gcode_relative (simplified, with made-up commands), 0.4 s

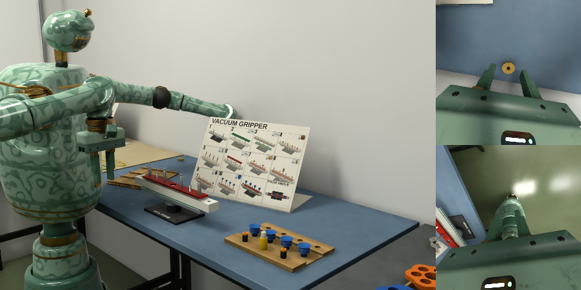R 290 -337 231, 0 0 -100, -65 -76 0, 28. L 543 513 42, -1 0 -100, -73 68 1, 52. Base. Camera 689 -1479 586, -9 97 -23, 100 9 -1

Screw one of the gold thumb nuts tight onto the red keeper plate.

T2 G91 G1 X1.0 Y0.9 Z-9.6
